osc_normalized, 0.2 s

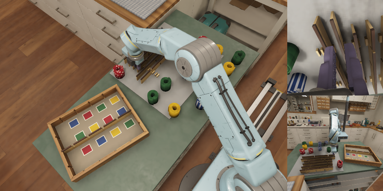R 685 -146 109, -1 0 -100, 100 -9 -1, 12. Base. Camera 260 213 910, 34 -29 -89, -75 -66 -7

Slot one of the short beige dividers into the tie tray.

[0.047, -0.257, 0.003, -0.002, -0.005, 0.037, 0.67, 0.000, 0.000, 0.000]
